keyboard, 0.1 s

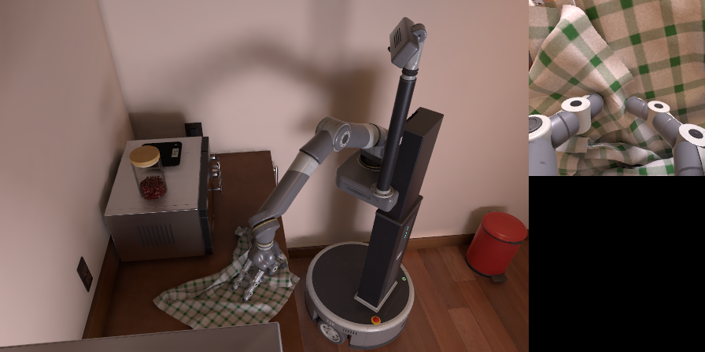R -14 1227 904, 0 100 0, -74 0 -67, 23, tips 0 -27 174, 30 120 161, 0 19 175, -30 120 161. Camera 2166, -1 64 77, 100 1 0

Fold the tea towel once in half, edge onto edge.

> x18 thumb 0 2 0 index 0 -4 3 middle 0 -1 1 ring 0 -2 1
